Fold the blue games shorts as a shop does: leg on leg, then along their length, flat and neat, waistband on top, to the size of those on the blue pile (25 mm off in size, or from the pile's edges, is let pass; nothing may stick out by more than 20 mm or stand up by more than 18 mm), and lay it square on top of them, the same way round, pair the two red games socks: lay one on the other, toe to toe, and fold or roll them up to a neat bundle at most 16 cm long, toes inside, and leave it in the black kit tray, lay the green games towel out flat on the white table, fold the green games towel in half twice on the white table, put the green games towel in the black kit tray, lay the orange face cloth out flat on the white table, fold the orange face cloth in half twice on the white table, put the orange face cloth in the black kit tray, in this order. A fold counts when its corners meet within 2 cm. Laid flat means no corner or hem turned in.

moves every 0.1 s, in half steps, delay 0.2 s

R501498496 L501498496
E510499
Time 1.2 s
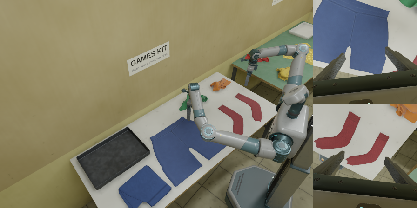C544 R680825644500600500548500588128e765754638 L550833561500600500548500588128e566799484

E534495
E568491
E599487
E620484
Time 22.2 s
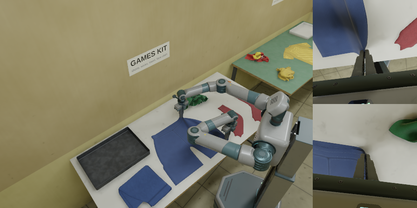C544 R533890608500600500580500561005e618810615 L618882535500600500580500561004e546814493

R485466487 L467444471
R484466485 L466444469
R484466485 L464444468
R484468485 L462444465
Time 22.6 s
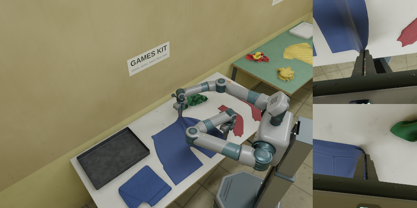C544 R531885606500600499580500561005e616808613 L613873531500600500580500561004e542807487

R484468485 L462444465
R484470485 L465446466
R485472487 L468452468
R489478490 L476464476
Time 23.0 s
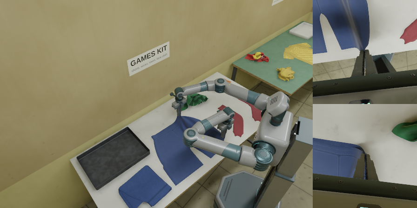C544 R527879603500600499580500561005e612805610 L605863525500600500580500561004e537798476

R493484494 L484476483
R498490496 L490486492
hold
L501496497
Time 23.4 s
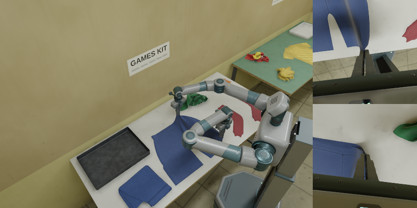C544 R525876602500600500580500561005e611803608 L602858522500600500580500561004e535795470

hold
hold
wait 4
R502498499 B501503500
B505512500
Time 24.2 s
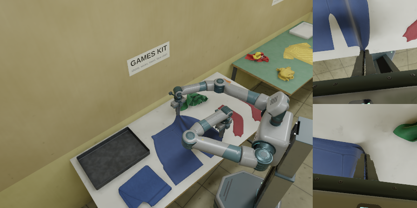C544 R525876602500600500580500561005e611803608 L601857521500600500580500561004e535795470

B511525500
B517538500
R494500492 B521547500
B523552501
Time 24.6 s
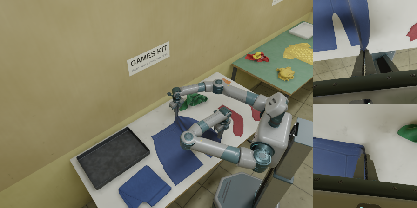C544 R517876596500600499580501561005e602804601 L594857515500600500580501561004e526795463

B523554501
B522552500
B521547500
B517539500
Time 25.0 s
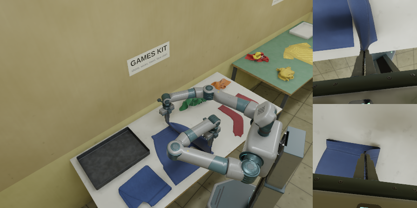C544 R499877582500600500579500561005e587803589 L575858501500600500579500561004e511795451

B512528500
B507515501
hold
hold
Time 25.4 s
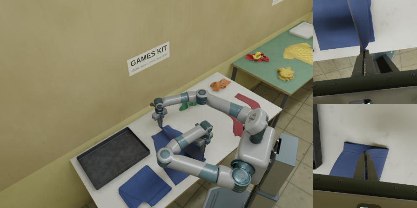C544 R485876570501600500579500561005e571803577 L561858490501600500579499561004e495795439

hold
hold
R498500495502500499500
hold
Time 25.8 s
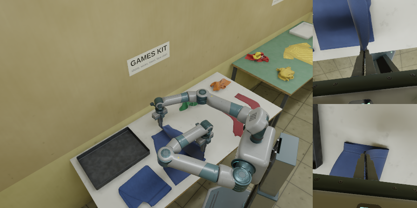C544 R486876572500600499579501561005e571803577 L562857491500600500579500561004e495795440

hold
hold
hold
hold
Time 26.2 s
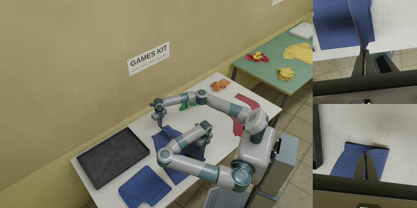C544 R485877571500600500579500561005e570803577 L561857490500600500579500561004e495795439

R501498497
hold
R504498498 B500501500
R507498501 B501502500
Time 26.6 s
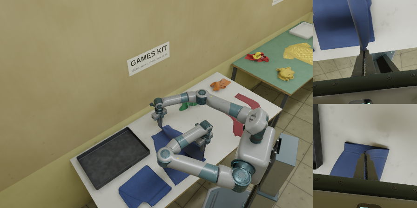C544 R485877571500600500579500561005e571803577 L561857491500600500579500561004e495795439

R511498504 B502504500
R514498507 B503506500
R515498509 B503507500
R518496511 B504508500
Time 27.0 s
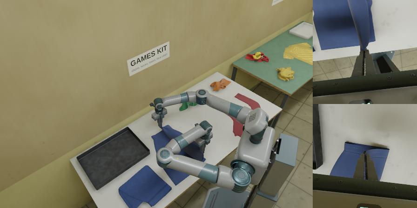C544 R485877571500600500579500561005e570803577 L561857490500600500579500561004e494795439

R524496513 B505509500
R527496516 B505511500
R527498516 B505512500
R530498517 B506513500
